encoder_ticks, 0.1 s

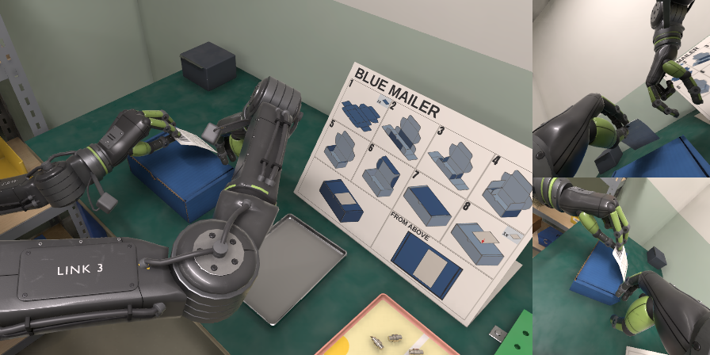R joints 73 33 -70 71 101 -69 -49, 564 -117 927, 0 2 -100, 18 98 2, 33, tips 14 23 124, 24 71 125, 6 71 125, -10 40 66, -22 39 60. L joints 14 8 -50 112 -65 -56 67, 511 8 959, 87 0 -50, -50 0 -87, 0, tips 15 -42 123, 24 -52 125, 7 -53 124, -10 -43 56, -22 -42 51. Torso joints 413. Base. Camera 152 -623 1506, 51 52 -69, 71 -70 0
2883,2423,1254,2857,3196,1262,1494,33,14,23,124,24,71,125,6,71,125,-10,40,66,-22,39,60,2208,2143,1473,3318,1306,1407,2808,0,15,-42,123,24,-52,125,7,-53,124,-10,-43,56,-22,-42,51,413,0,0,2048

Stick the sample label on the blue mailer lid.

2883,2423,1254,2857,3196,1262,1494,33,15,22,124,24,70,125,6,70,125,-10,41,65,-22,39,60,2197,2148,1472,3293,1277,1421,2848,0,16,-53,119,22,-46,122,6,-49,122,-10,-43,55,-22,-42,51,413,0,0,2048
